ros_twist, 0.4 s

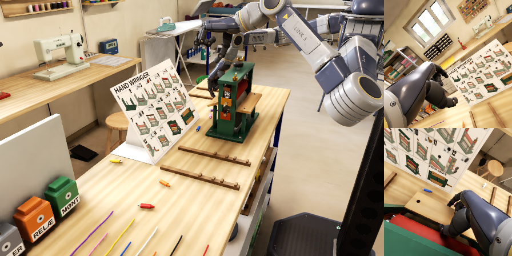R 544 44 134, -40 24 -88, 91 1 -41, 35, tips 15 11 124, 15 78 125, 6 45 63, -10 43 56, -22 42 51. L 488 359 389, 42 0 -91, -91 0 -42, 40, tips 15 -9 124, 15 -85 126, 6 -44 74, -10 -40 66, -21 -39 60. Base. Camera 157 1184 600, 37 -80 -47, -91 -42 0

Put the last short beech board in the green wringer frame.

right_twist: {linear: {x: 0.012, y: -0.002, z: 0.012}, angular: {x: 0.00, y: 0.00, z: 0.00}}
right_gripper: {position: 0.041}
right_thumb: {thumb_x: -0.001, thumb_y: -0.021, thumb_z: 0.000}
right_index: {index_x: 0.000, index_y: 0.017, index_z: 0.000}
right_middle: {middle_x: 0.000, middle_y: 0.000, middle_z: 0.000}
right_ring: {ring_x: 0.000, ring_y: 0.000, ring_z: 0.000}
right_little: {little_x: 0.000, little_y: 0.000, little_z: 0.000}
left_twist: {linear: {x: 0.000, y: 0.000, z: 0.000}, angular: {x: 0.00, y: 0.00, z: 0.00}}
left_gripper: {position: 0.040}
left_thumb: {thumb_x: 0.000, thumb_y: 0.000, thumb_z: 0.000}
left_index: {index_x: 0.000, index_y: 0.000, index_z: 0.000}
left_middle: {middle_x: 0.000, middle_y: 0.000, middle_z: 0.000}
left_ring: {ring_x: 0.000, ring_y: 0.000, ring_z: 0.000}
left_little: {little_x: 0.000, little_y: 0.000, little_z: 0.000}
cmd_vel: {linear: {x: 0.000, y: 0.000}, angular: {z: 0.000}}
